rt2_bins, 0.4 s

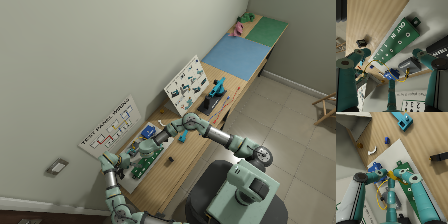R 572 -8 969, 25 -45 -85, -38 77 -52, 16, tips 0 -21 147, 13 6 149, -12 6 149. L 598 184 973, -12 -39 -91, 28 87 -40, 104, tips 0 60 147, 52 -30 147, -52 -30 146. Base. Camera 142 212 2069, 41 -34 -85, -75 -65 -10

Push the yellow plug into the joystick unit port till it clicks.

0 129 135 112 98 110 171 253 128 128 128 128 128 128 128 128 128 128 128 128 128 128 128 68 128 128 128 128 128 128 128 128 128 128 128 128
